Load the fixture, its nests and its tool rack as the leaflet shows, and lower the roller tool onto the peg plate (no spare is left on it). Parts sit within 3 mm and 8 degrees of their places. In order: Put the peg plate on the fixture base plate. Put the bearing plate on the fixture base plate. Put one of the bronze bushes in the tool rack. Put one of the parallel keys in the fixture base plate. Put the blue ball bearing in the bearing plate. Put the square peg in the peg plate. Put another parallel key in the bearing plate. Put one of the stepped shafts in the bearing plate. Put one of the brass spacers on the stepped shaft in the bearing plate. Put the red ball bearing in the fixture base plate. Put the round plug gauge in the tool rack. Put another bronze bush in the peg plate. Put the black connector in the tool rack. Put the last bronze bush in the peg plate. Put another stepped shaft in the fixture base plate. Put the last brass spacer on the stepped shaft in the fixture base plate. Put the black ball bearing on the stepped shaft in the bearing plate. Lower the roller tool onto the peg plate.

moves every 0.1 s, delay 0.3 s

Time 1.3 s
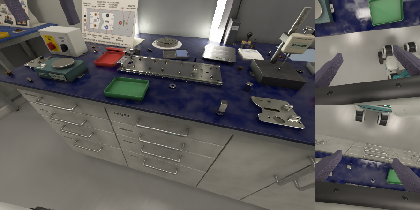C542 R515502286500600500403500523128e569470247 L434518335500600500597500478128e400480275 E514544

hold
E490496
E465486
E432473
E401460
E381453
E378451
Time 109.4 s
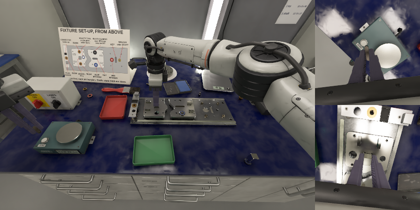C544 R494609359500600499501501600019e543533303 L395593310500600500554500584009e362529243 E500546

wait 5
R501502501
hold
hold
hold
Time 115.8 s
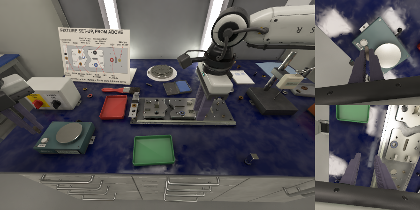C544 R534587323499600500498500600035e599511286 L395593310500600500554500584009e362529243 E500546

R527493472499499500500
R522495476
R516496482
R511497488
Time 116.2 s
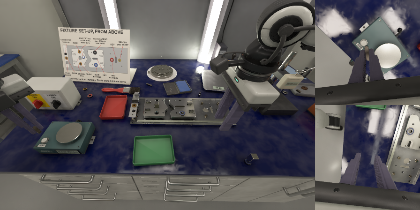C544 R547582310500600500498500600035e613511273 L395593310500600500554500584009e362529243 E500546

R506499494
hold
R500500500
hold
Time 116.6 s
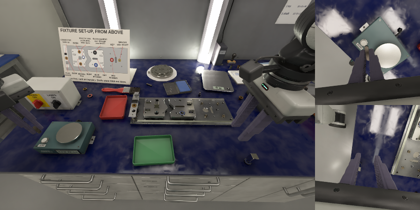C544 R555580302499600500497500600035e621514265 L395593310500600500554500584009e362529243 E500546

hold
B500500495
B500500486
B500500475
R501500500 B500500466
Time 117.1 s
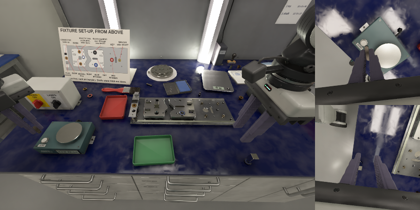C544 R555580301500600500497500600035e621514264 L395593310500600500554500584009e362529243 E500546

L501500501 B500500457
B500500449
R501500499 B500500441
L501499500 B500500435
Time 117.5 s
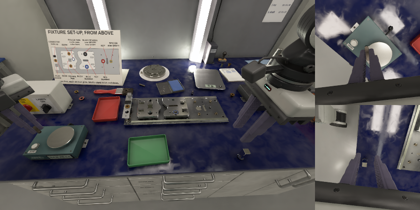C544 R555580301500600500497500600035e621514264 L395593310500600500554500584009e362529243 E500546

B500500430
B500500426
B500500423
L500500500 B500500421
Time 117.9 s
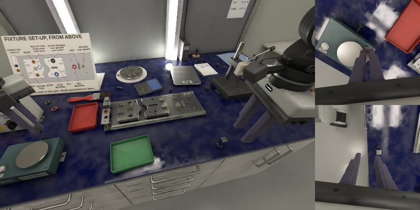C544 R556580301500600500497500600035e621514264 L395593310500600500554500584009e362529244 E500546

B500500421
B500500423
L500500500 B500500425
R500500500 B500500429
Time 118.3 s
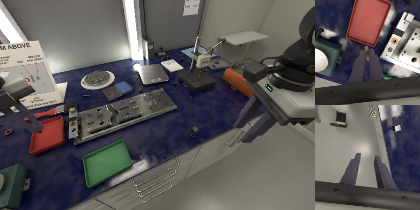C544 R556580301500600500497500600035e621514264 L396593310500600500554500584009e362529244 E500546

B500500434
B500500440
B500500448
B500500456
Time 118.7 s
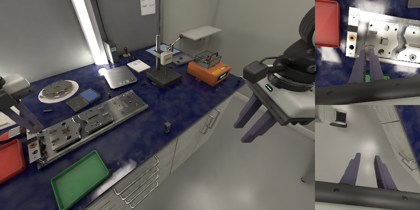C544 R556580301500600500497500600035e621514264 L396593311500600500554500584009e362529244 E500546

L499500499 B500500464
R499500500 B500500474
B500500484
R499500501 L499500500
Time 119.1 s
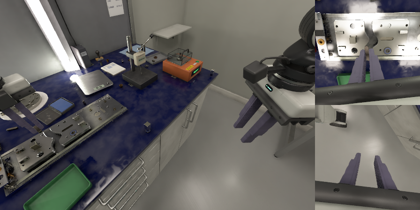C544 R556580301500600500497500600035e621514264 L396593311500600500554500584009e362529244 E500546

hold
hold
hold
hold
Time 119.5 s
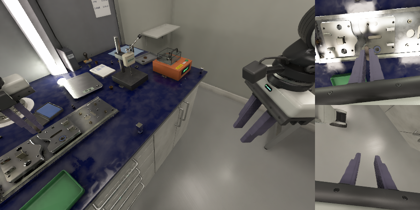C544 R555580301500600500497500600035e621514264 L395593310500600500554500584009e362529244 E500546

E508501
E531501
E563500
E596500
E620500
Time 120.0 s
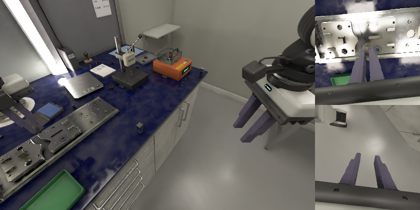C544 R556580301500600500497500600035e621514264 L396593311500600500555500583009e362529244 E500546

E630500
E625500
E605500
E573500
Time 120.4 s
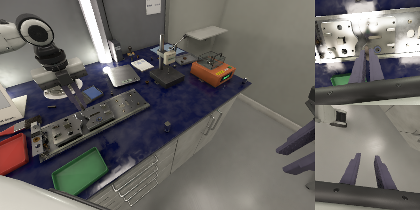C544 R577580276500600500532500595035e625514218 L430593341500600500581500559009e375529290 E521546

hold
hold
hold
hold
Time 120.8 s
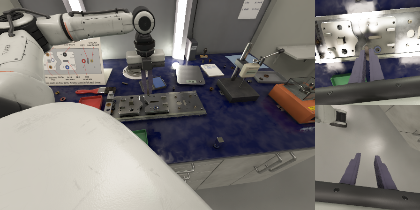C544 R589580234500600500573500569035e605514160 L489593360500600500599500515009e417529340 E548546

hold
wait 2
L503501501
L508502501
L513504502
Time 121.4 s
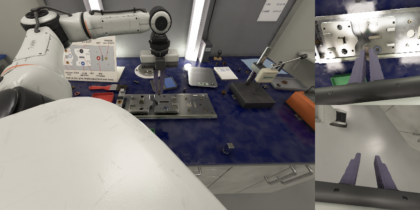C544 R589580229500600500577500564035e600514154 L497593360500600500600500509009e424529345 E552546

L516505503500501500500
L521506503
L526507503500501500500
L530508504500501500500
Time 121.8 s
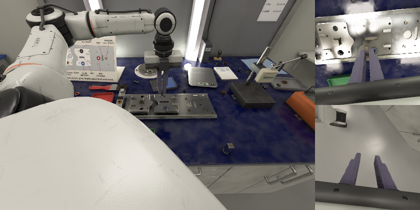C544 R589580229500600500577500564035e600514154 L501594361500600500600500509009e427528346 E552546

L533509504500502499500
L534509504
L534508503e534495503
L534508503501502500500e535495501
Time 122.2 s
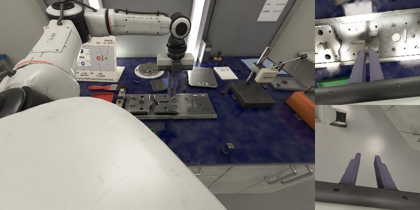C544 R589580229500600500577500564035e600514154 L513598363500600500600500507009e438526349 E552546

L534508503
L534510503500501499500
L533511504500502499500
L526515504
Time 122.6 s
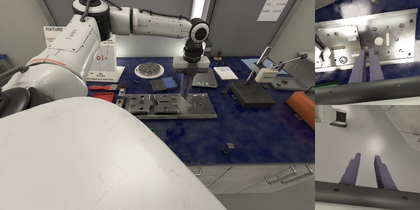C544 R589580229500600500577500564035e600513154 L528601364499600500600501504009e454523351 E552546

L519519503
L511520501
L505518500
L501514500
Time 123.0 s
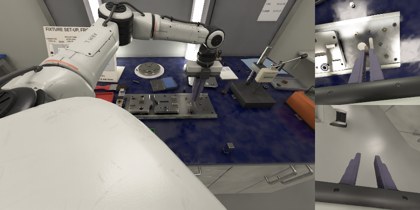C544 R589580229500600500577500564035e600514154 L541607366500600499600500503009e468526350 E552546

L501510500
L500505500
hold
L500500500
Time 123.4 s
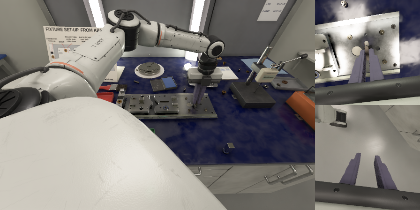C544 R589580229500600500577500564035e600514154 L543615366500600500600500503009e472530350 E552546

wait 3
L501501500
L501501501
L500502501e502496499
L500502501e501497499
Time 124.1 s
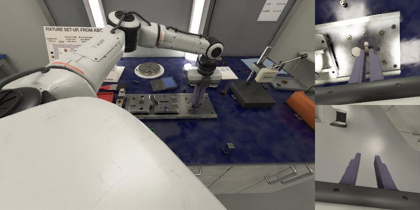C544 R589580229500600500577500564035e600514154 L543615366500600500600500503009e472531350 E552546

L500502501
hold
L500502501
hold
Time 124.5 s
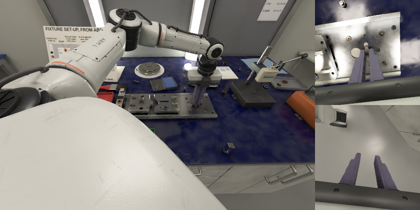C544 R589580229500600500577500564035e600513154 L543616366500600500600500503009e473529350 E552546

L501501500
hold
L500500500
hold
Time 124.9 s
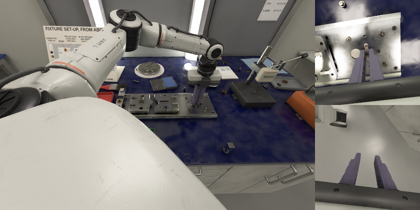C544 R589579229500600500577500564035e600513154 L543616367500600500600500503009e473530350 E552546

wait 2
L499501500
hold
L499501501
L500501502
hold
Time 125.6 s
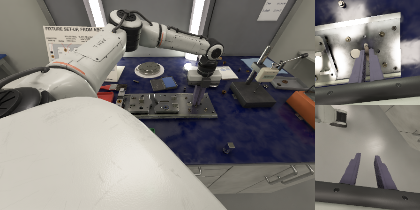C544 R589579229500600500577500564035e600513154 L543617367500600500600500503009e473530350 E552546

hold
hold
hold
hold
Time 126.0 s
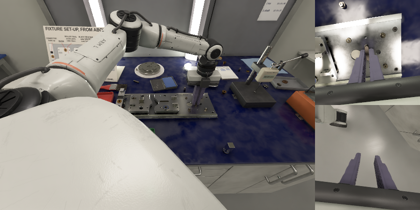C544 R589579229500600500577500564035e600513154 L543617367500600500600500503009e473530350 E552546

L499500499
L499501500
L500501501
L500502500
L500502500
hold
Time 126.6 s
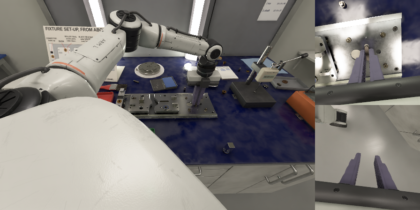C544 R589579229500600500577500564035e600513154 L543617367500600500600500503009e473530350 E552546

L500501500
L500502500
hold
L500503500
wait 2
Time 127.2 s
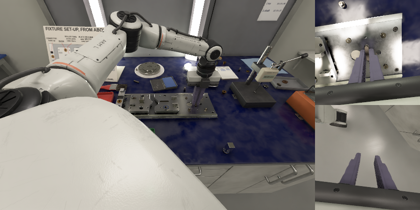C544 R589579229500600500577500564035e600513154 L543618367500600500600500503009e473531350 E552546

L500503500500500500513
hold
hold
hold
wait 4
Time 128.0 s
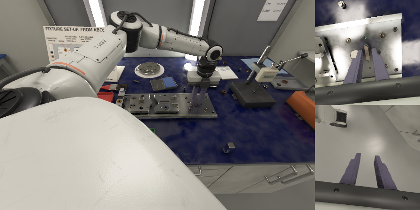C544 R589579229500600500577500564035e600513154 L543618367500600500600500503022e473531350 E552546

L499499499499500500504
L499494499
L501486500
L501479500
L499475501
L494473504500498500500
L484476510500494500500
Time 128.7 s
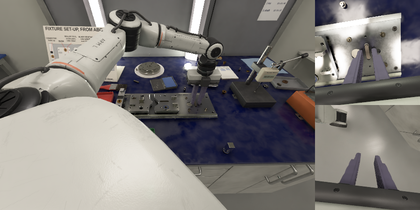C544 R589579229500600500577500564035e600513154 L543615367500600499600500503024e473530350 E552546

L474483516500490500500e477490503
L468491520500488501500
L465495521500488500500
L463497522500487500500
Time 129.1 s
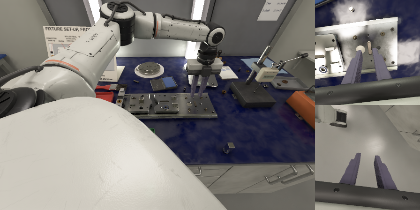C544 R589579229500600500577500564035e600513154 L540604369501600500600499507026e468526350 E552546

L463497523500487501500
L464500522500487501500
L465501522500487500500e476501499
L464501522500487500500e477500498
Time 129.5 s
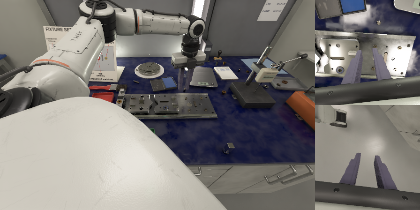C544 R589580229499600500577500564035e600514154 L525601378501600500597499526026e455525351 E552546

L465500521500487500500
L465501521500487501500
L465502523500487501500
L464501523500487501500
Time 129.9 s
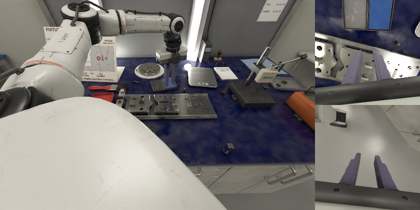C544 R589580229500600500577500564035e600514154 L509602388501600500590499544026e444527350 E552546

L464500522501487500500
L465500522501487500500
L465500522500487501500
L465500522500487501500
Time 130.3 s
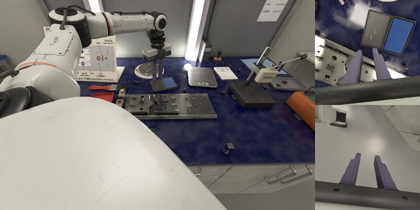C544 R589581229500600500577500564035e600514154 L493602397500600499579500562026e436529349 E552546

L465500522500487500500e495499498
L465504521501487500500
L469508520501488500500
L477518514500492501500
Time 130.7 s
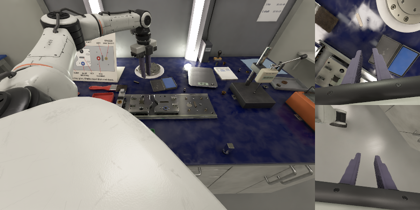C544 R589580229500600500577500564035e600514154 L477602406500600500565500576026e432531348 E552546

L487525508500496501500
L494525503
L498521501501499500500
L500516500
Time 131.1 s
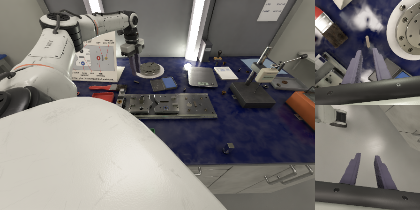C544 R589580229500600500577500564035e600514154 L464606414500600500551500586026e431532348 E552546

L500511500
L500506500
hold
hold
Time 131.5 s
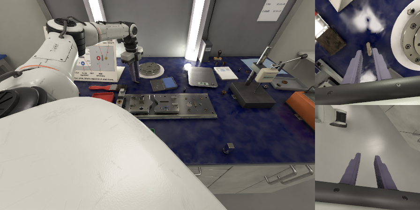C544 R589580229500600500577500564035e600514154 L462616415500600500549500587026e432535348 E552546

hold
L500501500
L500502501
L500503502
L500504502
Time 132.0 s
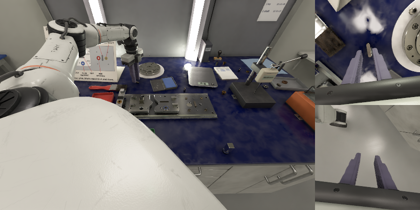C544 R589580229500600500577500564035e600514154 L462617415500600500549500587026e432535348 E552546

L500505502
L500506502
L500506502
L500505502
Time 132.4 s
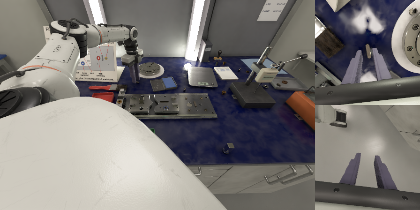C544 R589580229500600500577500564035e600514154 L462619416500600500549500587026e433536349 E552546

L500503501
L500502501
hold
L501501500
